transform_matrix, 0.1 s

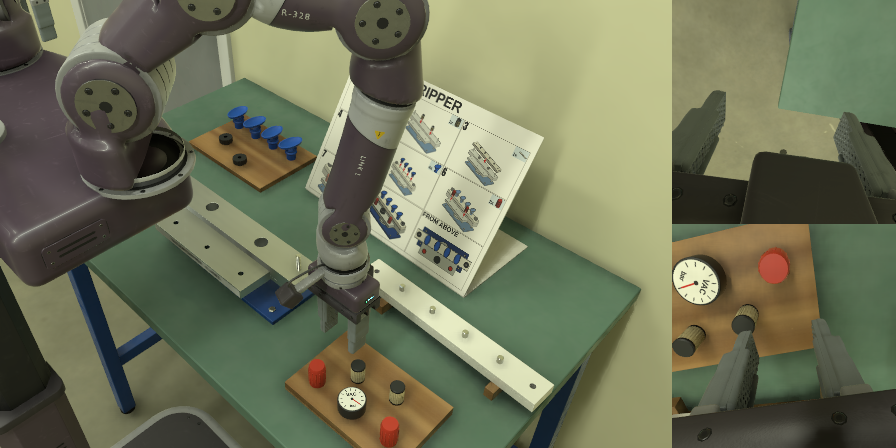R 232 -357 90, 0 0 -100, 0 100 0, 46. L 240 498 293, 0 0 -100, 0 -100 0, 94. Base. Camera -219 -786 838, 54 53 -65, 70 -71 0
right matrix: -1.000 0.000 -0.001 0.232 0.000 1.000 -0.001 -0.357 0.001 -0.001 -1.000 0.090; gripper: 0.046
left matrix: 1.000 0.000 -0.002 0.240 0.000 -1.000 -0.001 0.498 -0.002 0.001 -1.000 0.293; gripper: 0.094
base: 0.000 0.000 0.000

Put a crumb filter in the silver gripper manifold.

right matrix: -1.000 0.000 -0.001 0.230 0.000 1.000 -0.001 -0.364 0.001 -0.001 -1.000 0.089
left matrix: 1.000 0.000 -0.001 0.240 0.000 -1.000 0.000 0.498 -0.001 0.000 -1.000 0.293
